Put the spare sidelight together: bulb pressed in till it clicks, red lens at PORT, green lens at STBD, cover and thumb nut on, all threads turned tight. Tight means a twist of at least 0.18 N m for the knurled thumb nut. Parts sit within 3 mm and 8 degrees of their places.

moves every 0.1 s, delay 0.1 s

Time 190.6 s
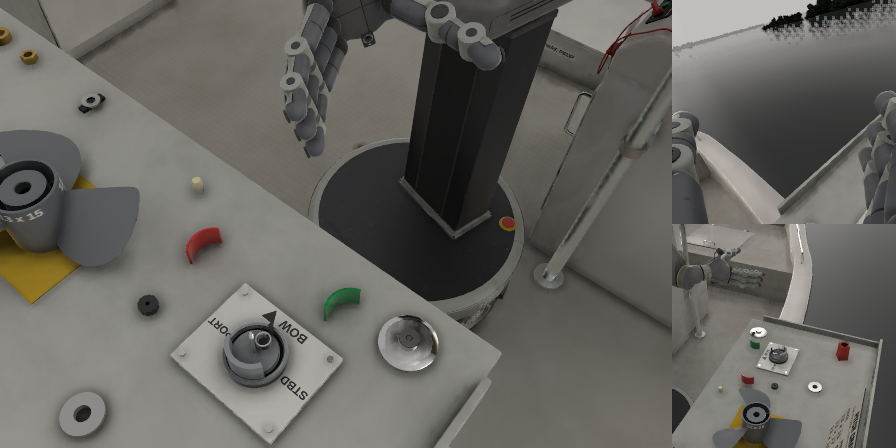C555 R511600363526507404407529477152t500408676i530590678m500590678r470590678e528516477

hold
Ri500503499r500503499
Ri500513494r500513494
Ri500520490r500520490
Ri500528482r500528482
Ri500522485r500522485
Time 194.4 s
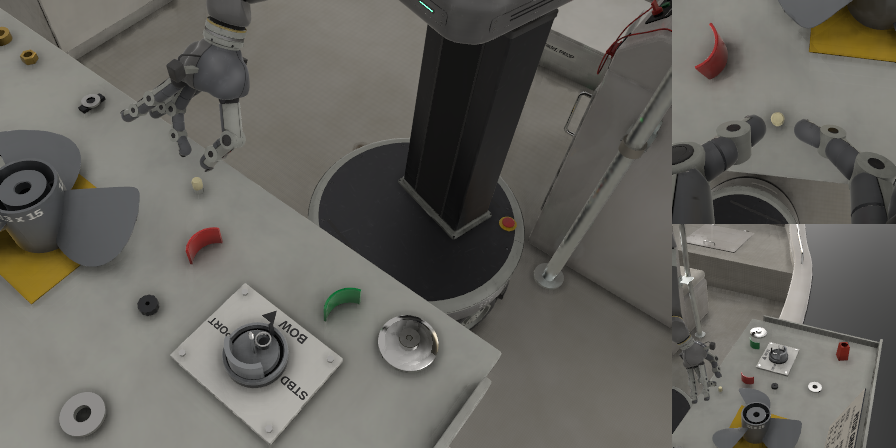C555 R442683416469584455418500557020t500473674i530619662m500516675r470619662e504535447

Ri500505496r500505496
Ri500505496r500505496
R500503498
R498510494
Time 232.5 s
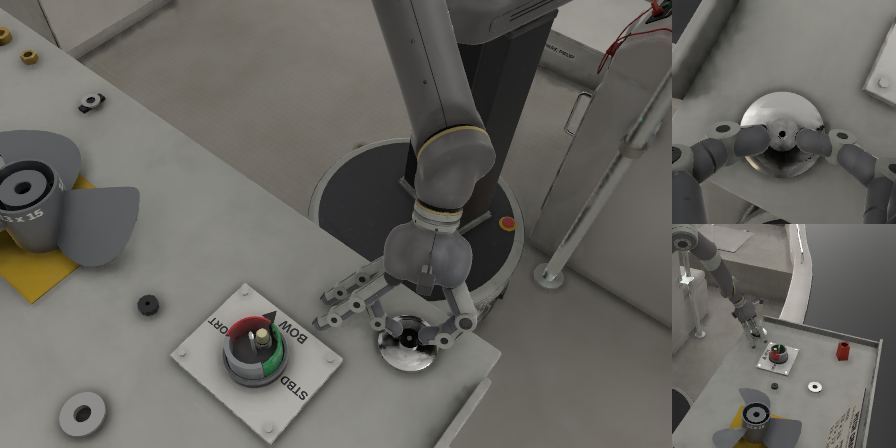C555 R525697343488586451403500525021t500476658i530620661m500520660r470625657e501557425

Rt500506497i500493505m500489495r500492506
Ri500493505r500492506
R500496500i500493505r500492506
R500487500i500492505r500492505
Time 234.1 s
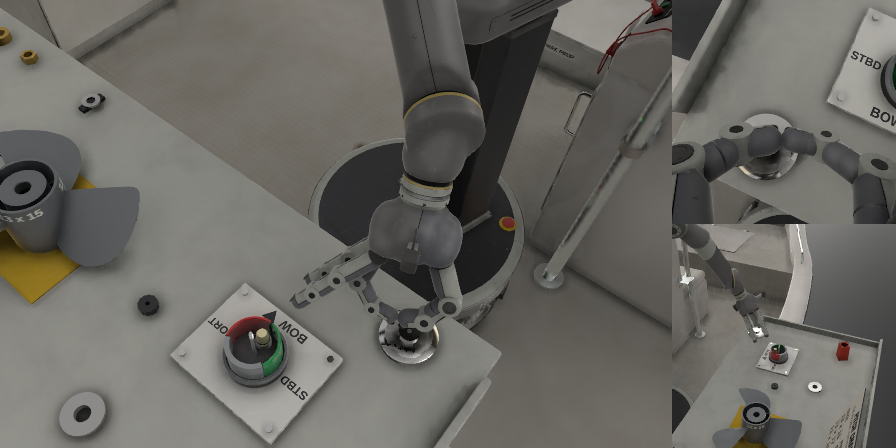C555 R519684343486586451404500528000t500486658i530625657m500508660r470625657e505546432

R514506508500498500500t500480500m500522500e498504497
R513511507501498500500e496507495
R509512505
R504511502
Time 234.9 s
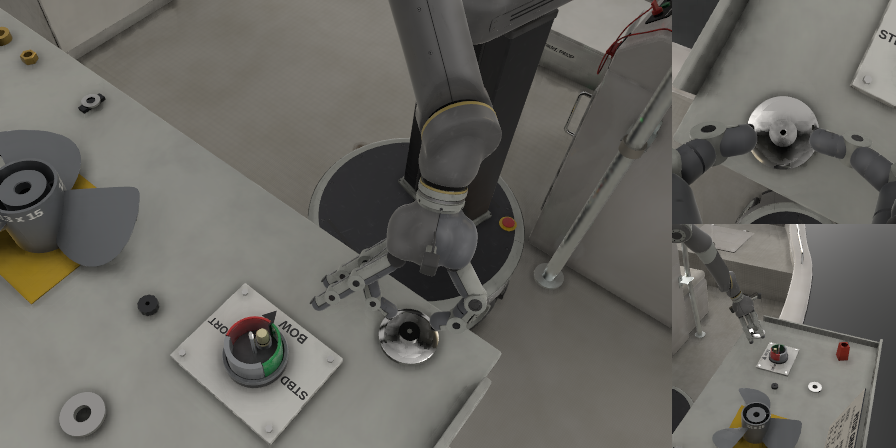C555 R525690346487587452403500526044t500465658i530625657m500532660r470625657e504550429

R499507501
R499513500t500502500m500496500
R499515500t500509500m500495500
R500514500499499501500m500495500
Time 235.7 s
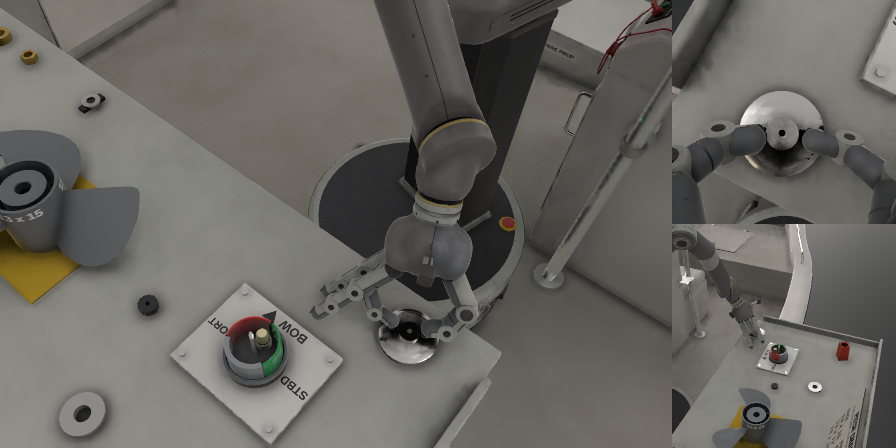C555 R525697346487587452403500525031t500472658i530625657m500526660r470625657e501556425

Rt500500499m500497499
R500500500t500503500m500498501
R500501500t500505500i500503497m500496500r500503497
Rm500496500
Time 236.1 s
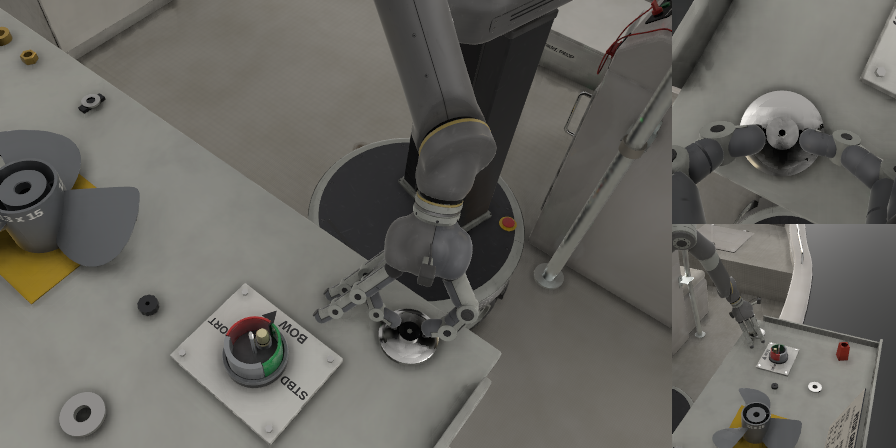C555 R525697346487587452403500525026t500473658i530619662m500523660r470619662e501556425

Rt500504500m500495500
Rt500504500m500496500
Rt500499500m500499500
Rt500501499i500503497m500496498r500503497
Rt500503497i500499501m500492496r500499501
Rt500505497i500495504m500491495r500495504
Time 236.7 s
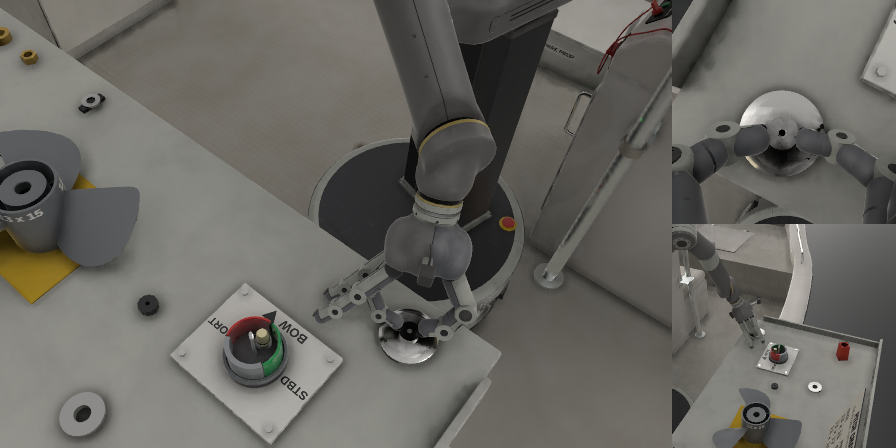C555 R525697346487587452403500525020t500476658i530618663m500520660r470618663e501556425

Ri500493505r500493505
R500498500t500506497i500492506m500490495r500492506
R500490500i500492505r500492505
R498480500t500507497i500492505r500492505
R490471499500501500500
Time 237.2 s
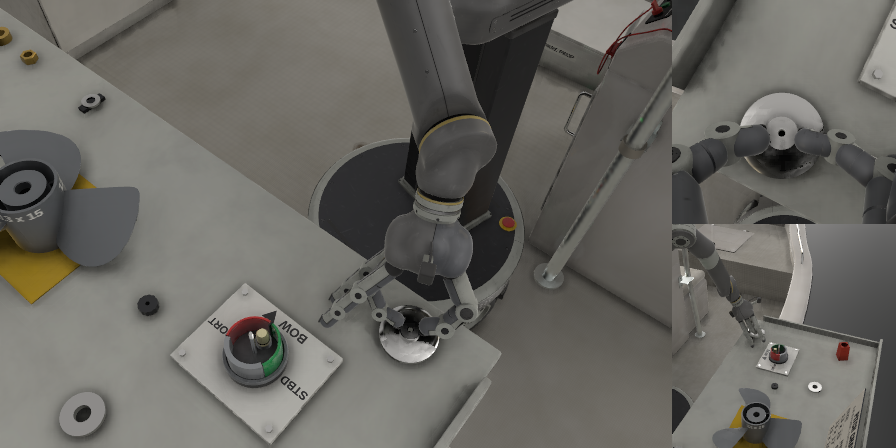C555 R524693346487586451403500525020t500476658i530608670m500519660r470608670e502552427

R480466497500503500500i500494504r500494504e507474520
R470467495500504500500i500494503r500494503
R463472494500504500500
R459477493501504500500
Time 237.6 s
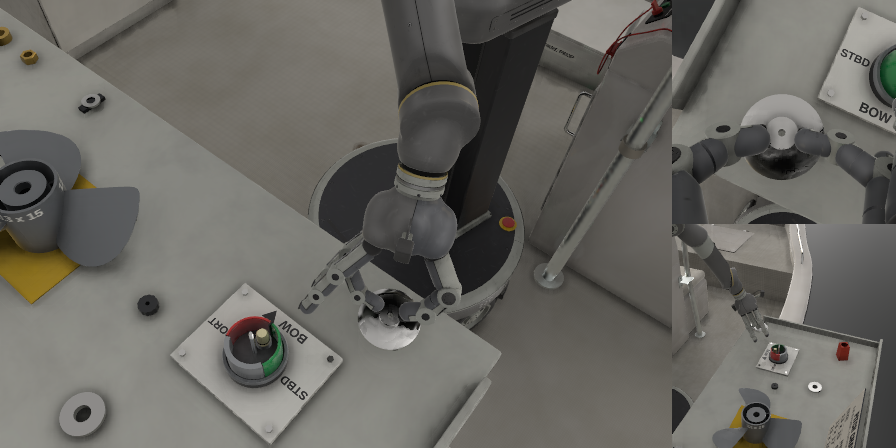C555 R515681345485586452404500529020t500476658i530601674m500519660r470601674e504544434

R457480493501504499500i500497501r500497501
R456481493500504500500i500496502r500496502e484498515
R455483493500504500500
R455485493500504500500i500496501r500496501
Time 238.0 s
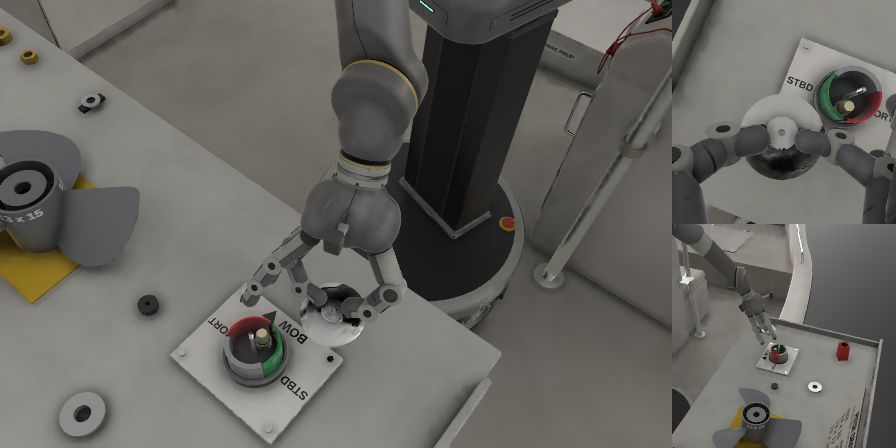C555 R496672341482587453406500535020t500476658i530597675m500519660r470597675e501540441

R455488493500504500500
R457497493500504500500
R461507494499503500500
R476514496499502500500
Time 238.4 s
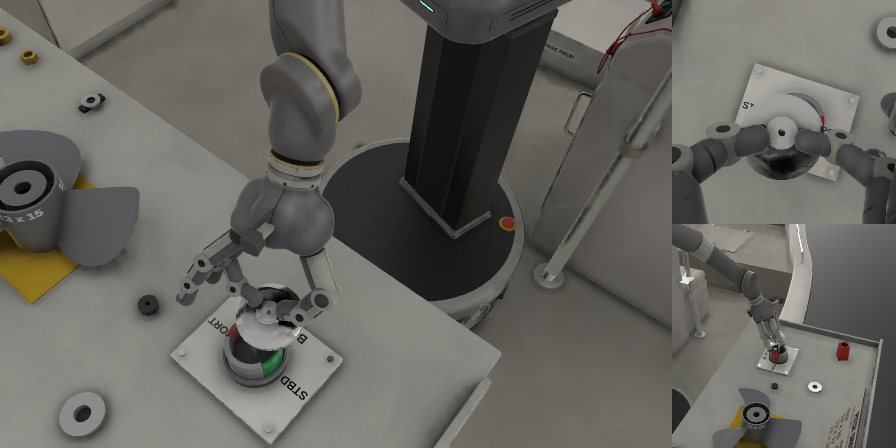C555 R476669338480587455409500541020t500476658i530594676m500519660r470594676e491544445

R490516499
R500511500
R501503500500500501500
hold
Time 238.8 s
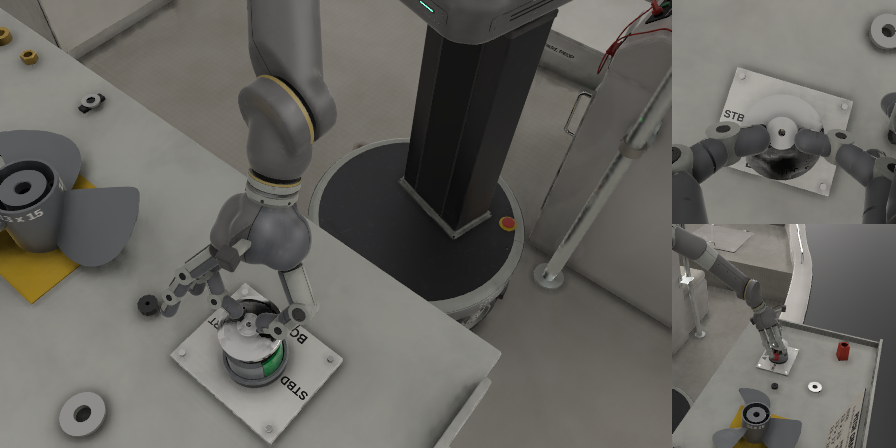C555 R472675337480587455409501542020t500476658i530594676m500519660r470594676e487549443

hold
R500500500498500501500
R499500500496500501500
R499498500495501502500e509494498
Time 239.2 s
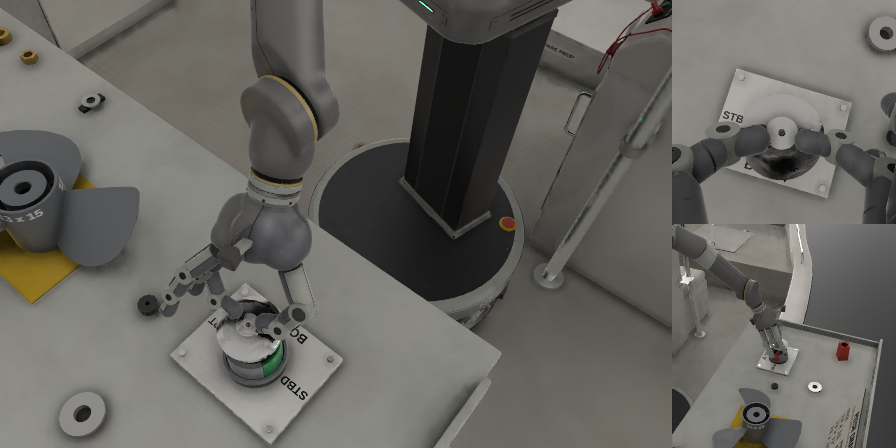C555 R471675337479585452409501542020t500476658i530594676m500519660r470594676e490547442

R499498501494501502500
R501500503494500501500
R501500502494500502500e496500504
R500500501494500502500e492502505
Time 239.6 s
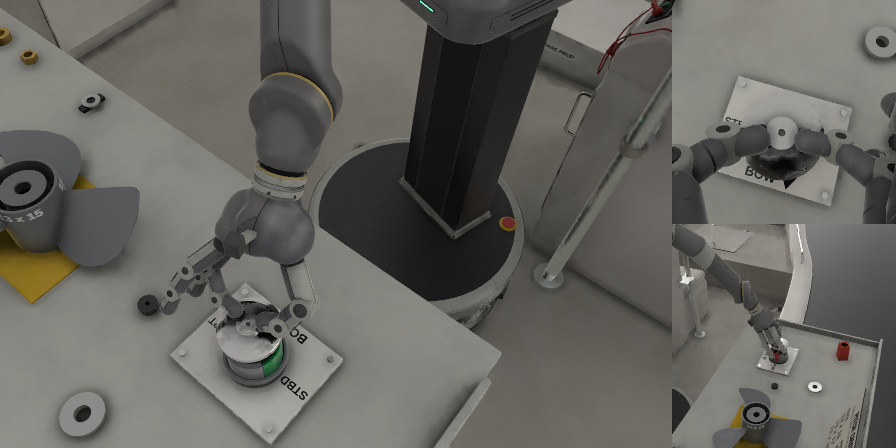C555 R471675338476581446409502542020t500476658i530594676m500519660r470594676e492546442

hold
R500499500498500500500
R499499500498500500500
R500500501498500500500
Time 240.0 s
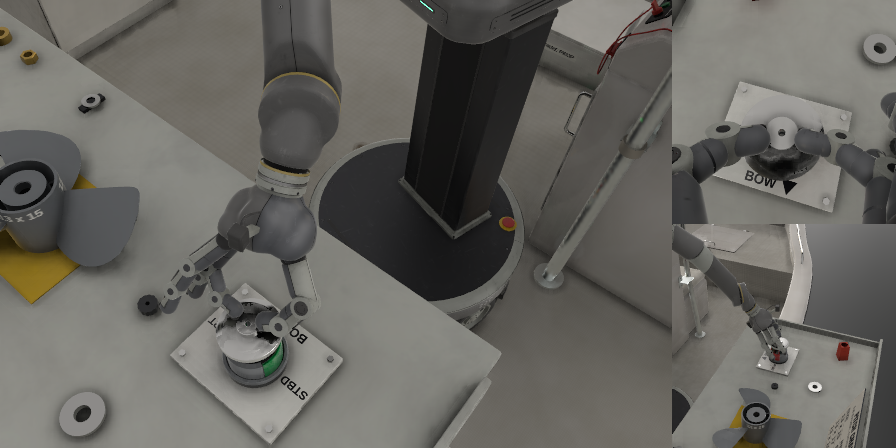C555 R471674338475578442409503542020t500476658i530594676m500519660r470594676e489547443

hold
R501499500
hold
hold
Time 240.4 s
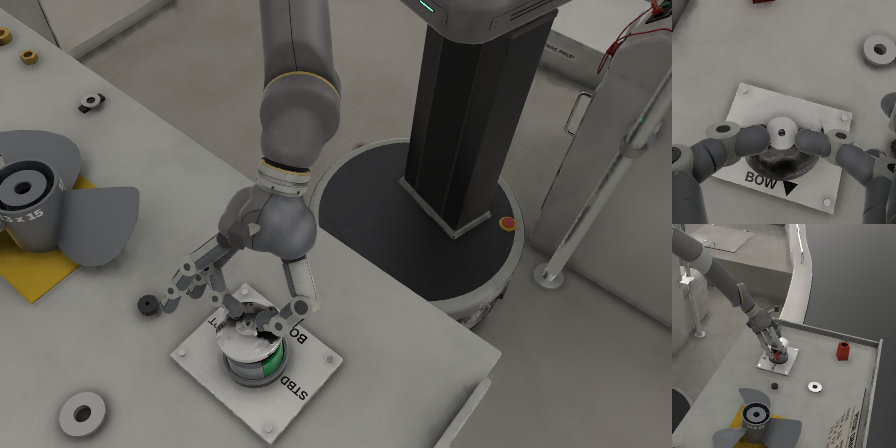C555 R471674338475577441409503542020t500476658i530594676m500519660r470594676e487548445

R500502501499500501500
R500504501498500501500
R500505500498499501500
R500505500
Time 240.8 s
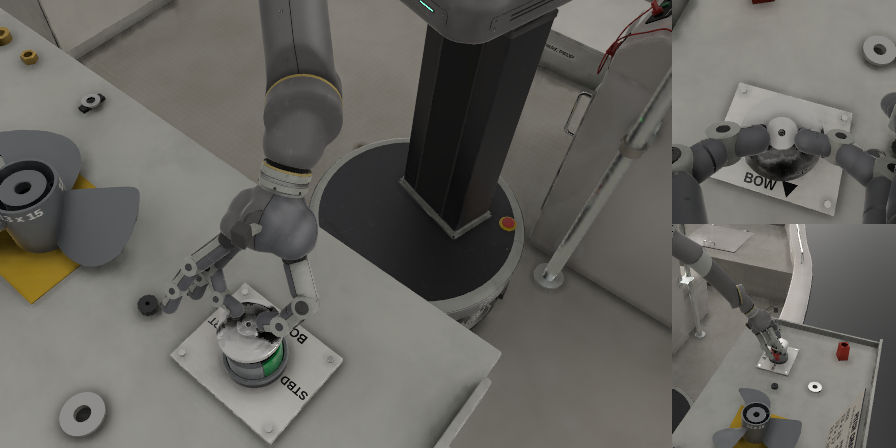C555 R471676338475575440409503542020t500476658i530594676m500519660r470594676e485549445

R500505500
R500505500
R500505500
R500505500
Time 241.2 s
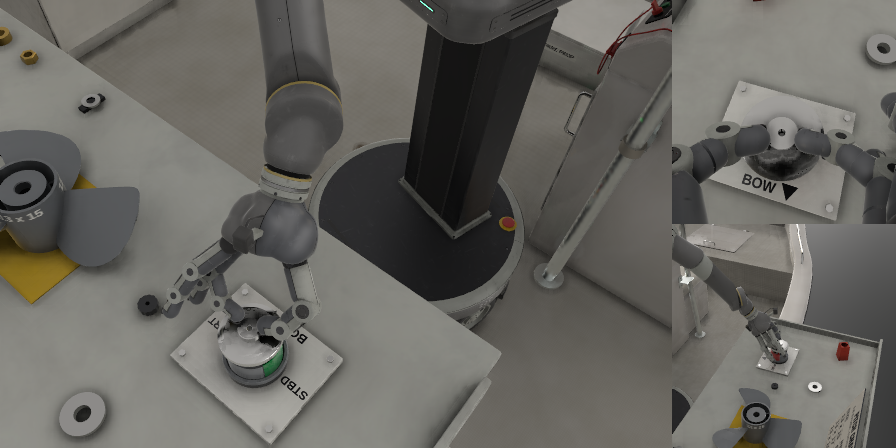C555 R471678338475575439409503541020t500476658i530594676m500519660r470594676e482552445

R500505500
R500505500
R500505501
R500505501
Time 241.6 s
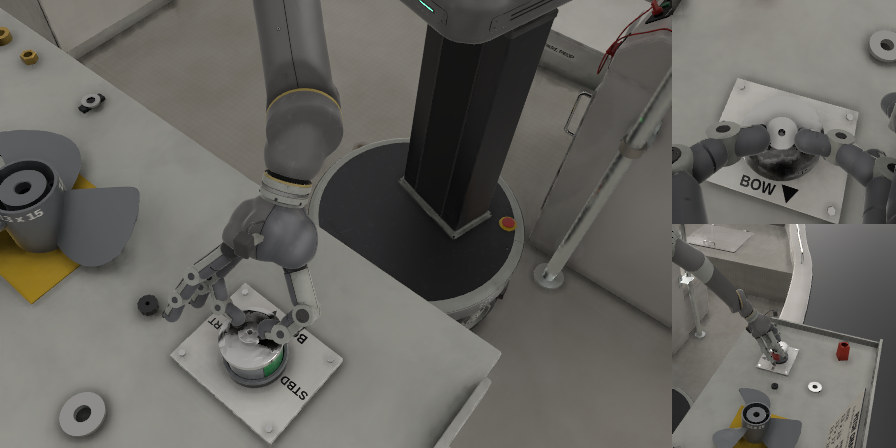C555 R471680338475575439409503541020t500476658i530594676m500519660r470594676e480554444

R501505501
R500505500
R500505500
R500505500
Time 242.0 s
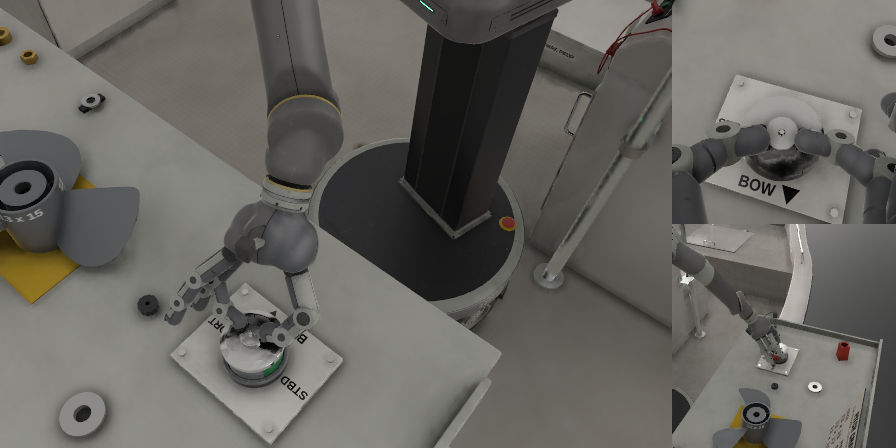C555 R471683338475575439409503541020t500476658i530594676m500519660r470594676e479556444

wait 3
Rt500504498m500494498
R500500500t500501500m500499500
Rt500499500m500501500
Rt500497500m500503500
Rt500495500m500504500
R500499500t500491500i500510495m500510500r500510495
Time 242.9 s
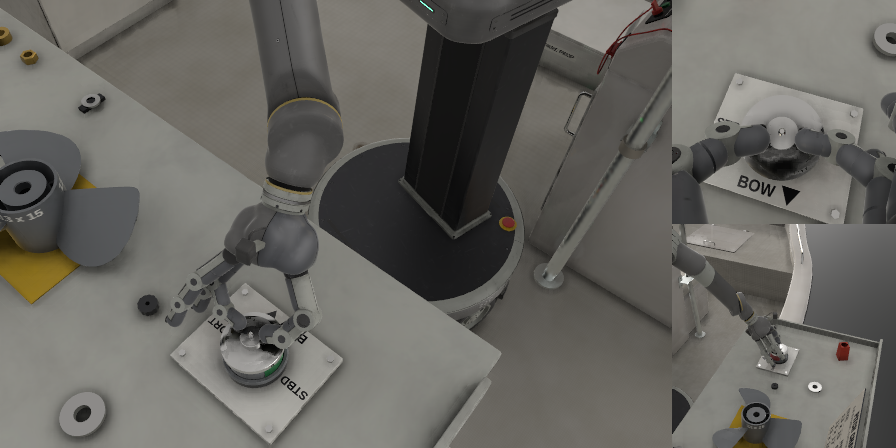C555 R472684338475575439409503541021t500475658i530594676m500520660r470594676e479557444

Rt500492500i500516492m500510500r500516492
Ri500522488r500522488
Ri500516490r500516490
Ri500514490r500514490
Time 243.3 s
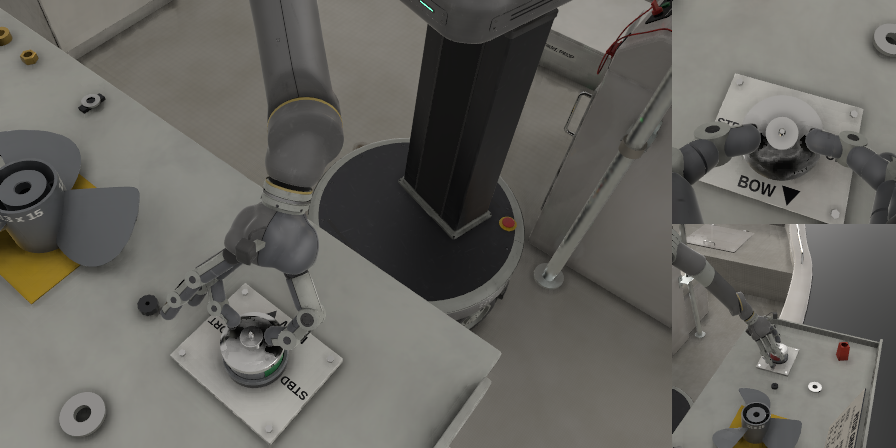C555 R472684338475575439409503541039t500467658i530609669m500530660r470609669e479557444

R500493501i500509492r500509492
R500484501i500507494r500507494e507488505
R496482502502499501500e514483503
R492485504505497501500e522479499
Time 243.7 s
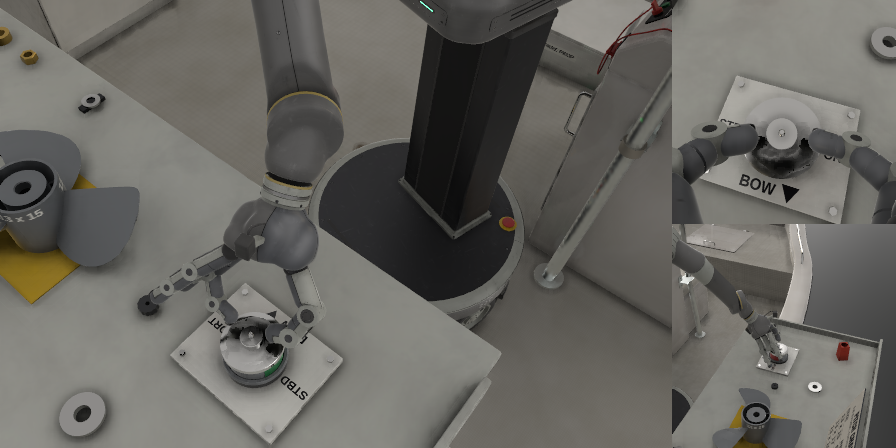C555 R472680338475575439409503541042t500466658i530622659m500531660r470622659e480554445

R490487504507495501500i500501499r500501499
R489489506508495502500
R489488505507495502500
R491494503505496501500
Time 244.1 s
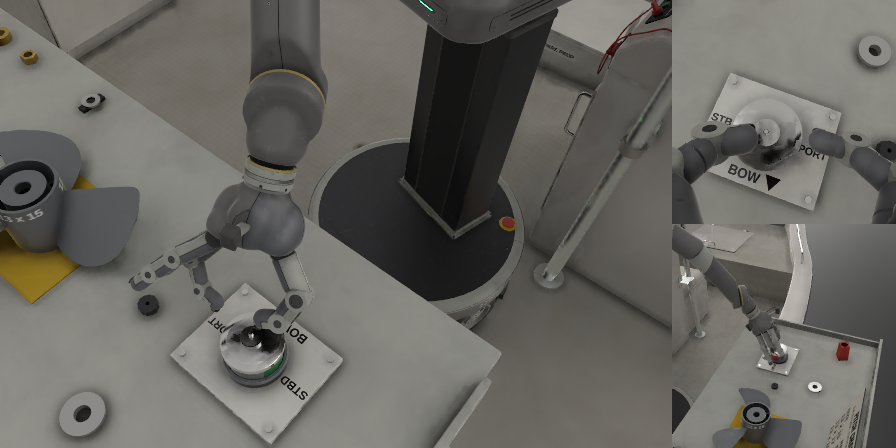C555 R467675340477580445407497535042t500466658i530624657m500531660r470624657e492545443

R493501502504496500500
R494502503504497501500
R494495503504497502500
R493495504503497502500
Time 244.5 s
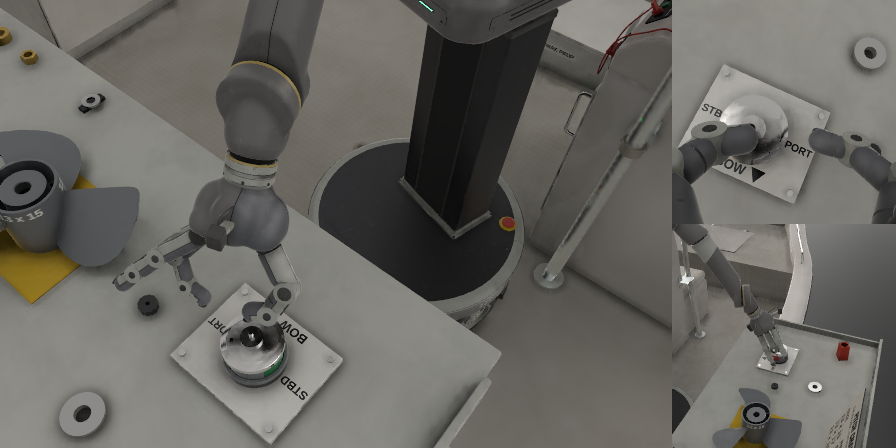C555 R464674341479583448404495529042t500466658i530624657m500531660r470624657e511542433

R492499504503498501500
R492502504504498500500
R494501503504497501500
R494500503504497501500
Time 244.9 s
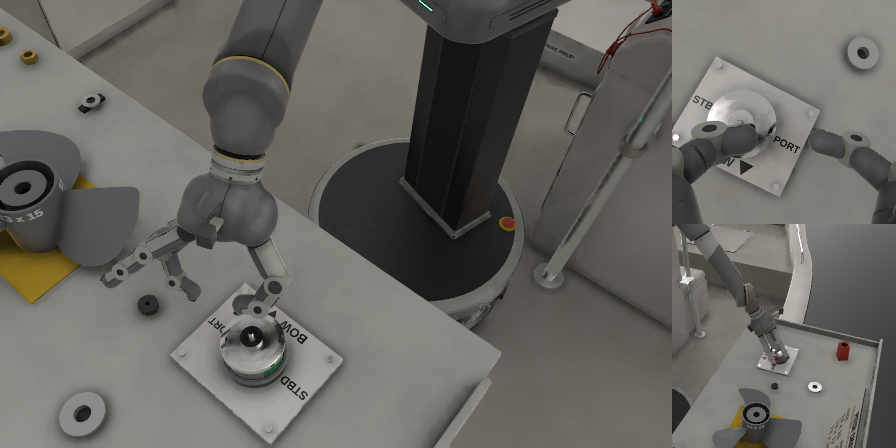C555 R461673342481585451403492525042t500466658i530624657m500531660r470624657e518542429

R493501503504497501500
R494502503504497501500
R494501503503497500500
R494500503503497500500
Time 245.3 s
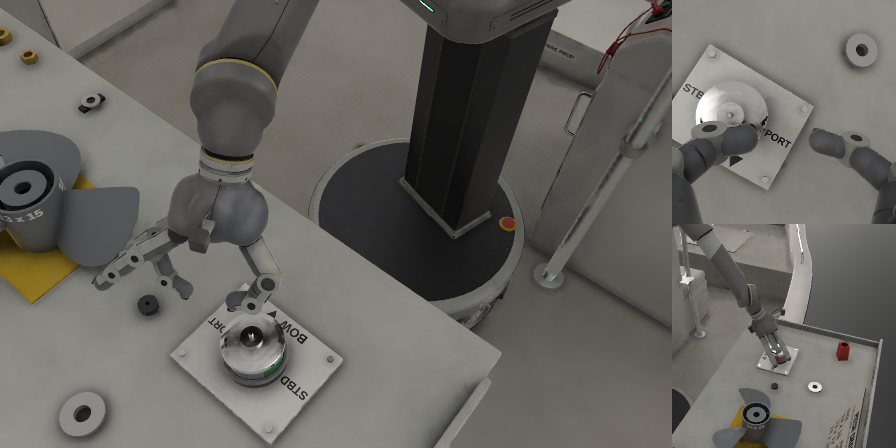C555 R458673344481588456403489519042t500466658i530624657m500531660r470624657e521544426

R492501503504497501500
R490502503506495501500
R476507510513487500500
R461512516520479500500
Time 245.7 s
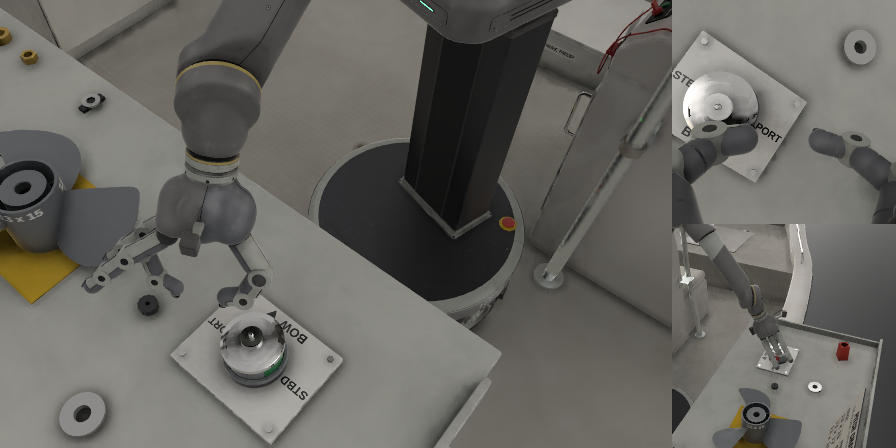C555 R454674345484591462401487509042t500466658i530624657m500531660r470624657e520549422

R455518519523475498500e470543478
R458522518522475497500
R465529516518478496500
R474534512514483495500
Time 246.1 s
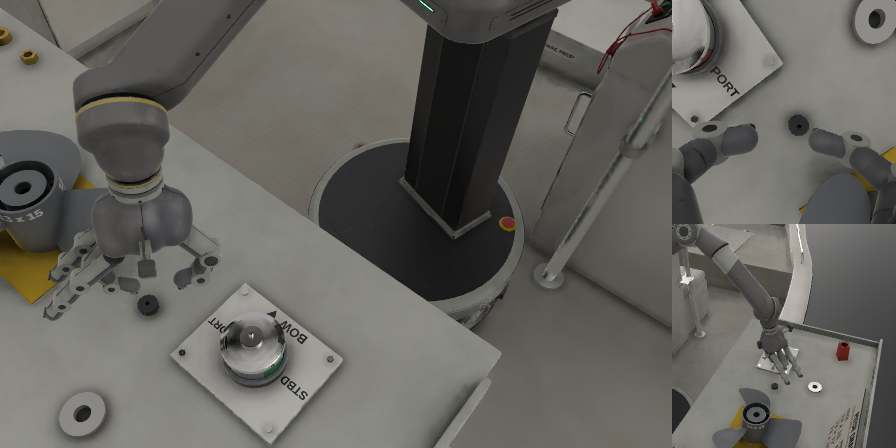C555 R436682354496599490405493469042t500466658i530624657m500531660r470624657e505570414

R486530506508490497500
R496521501
R501509500
hold
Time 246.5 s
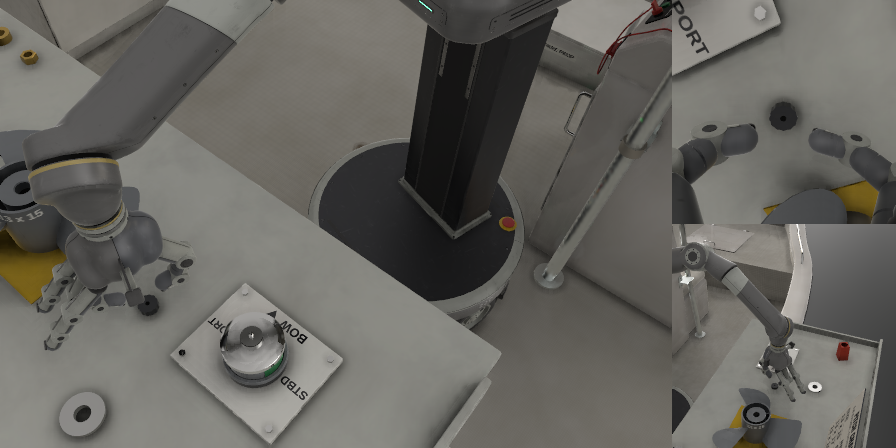C555 R431694356501600500410501457042t500466658i530624657m500531660r470624657e499581412

hold
R500508499
R499515498500500501500t500504500m500497500
R499518499t500503499i500499501m500497499r500499501
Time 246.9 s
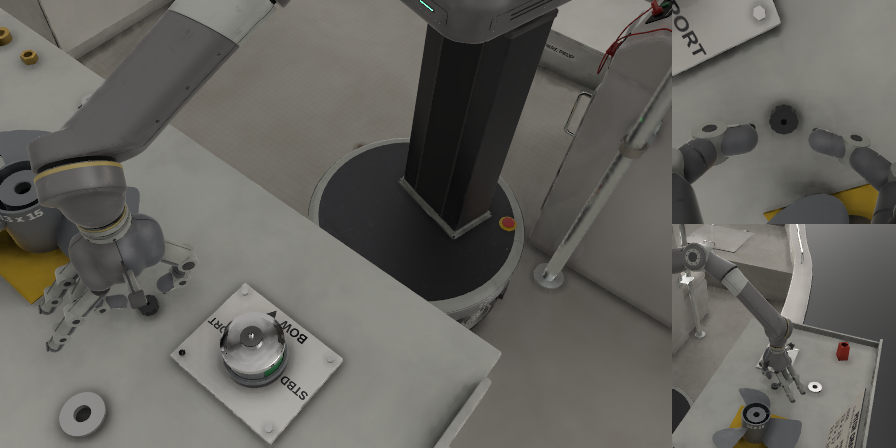C555 R431695356500600500410500457042t500466658i530624657m500531660r470624657e498581412

R500514499t500504500i500501500m500497500r500501500
R500508500t500502499i500499501m500497499r500499501
Rt500501500i500501500m500499501r500501500
Rt500501499i500498502m500497499r500498502
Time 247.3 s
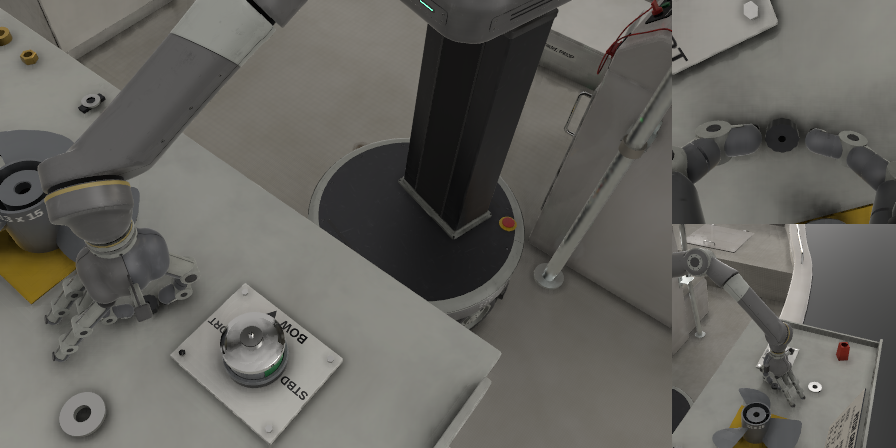C555 R430702356500600500410500457036t500469658i530625657m500528660r470625657e498585411

Rt500499500i500501499m500500501r500501499
Rt500503500m500496500
R500500500t500504501m500496501
R500501500t500505500m500495500
Rt500504500m500495500
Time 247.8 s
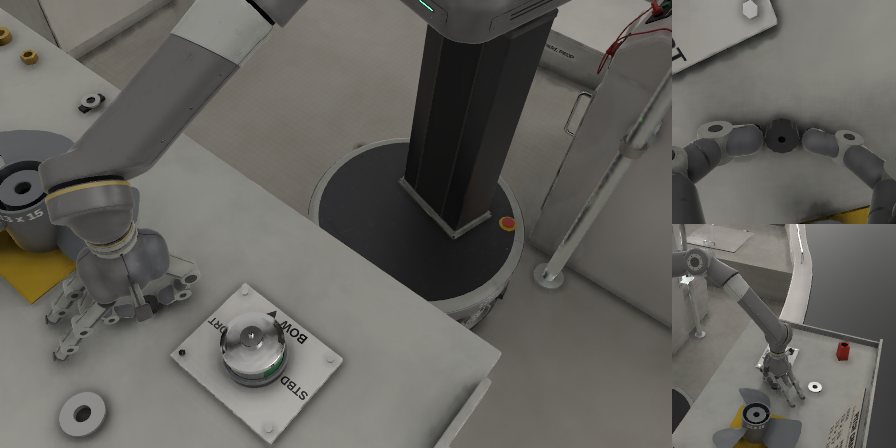C555 R430702356500600500410500457030t500471658i530625657m500525660r470625657e498585411

Rt500499500m500499500
Rt500500499i500498502m500497498r500498502
Rt500502498i500493506m500494497r500493506
Rt500504498m500493497
